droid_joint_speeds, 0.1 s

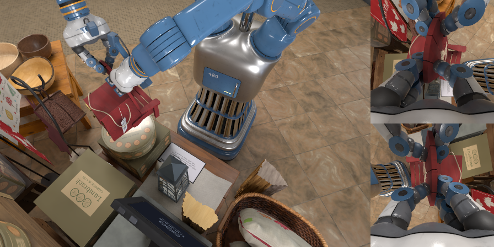R joints -20 42 -51 63 39 81 -3, 589 -224 524, 16 42 -89, 91 -40 -2, 1, tips 0 -13 115, 15 11 120, -15 10 121. L joints -30 63 -26 41 44 74 3, 609 -150 512, 3 -66 -75, -99 6 -9, 1, tips 0 12 114, 15 -11 120, -15 -12 120. Torso joints 30. Camera 863 171 915, -47 -24 -85, -48 87 2

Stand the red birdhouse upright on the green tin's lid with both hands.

[0.22, 0.08, 0.09, 0.26, 0.07, -0.29, -0.31, 1.00, 0.000, 0.000, 0.000, 0.000, 0.000, 0.000, 0.000, 0.000, 0.000, -0.01, 0.24, 0.09, 0.09, 0.01, -0.29, -0.15, 1.00, 0.000, 0.000, 0.000, 0.000, 0.000, 0.000, 0.000, 0.000, 0.000, 0.000]
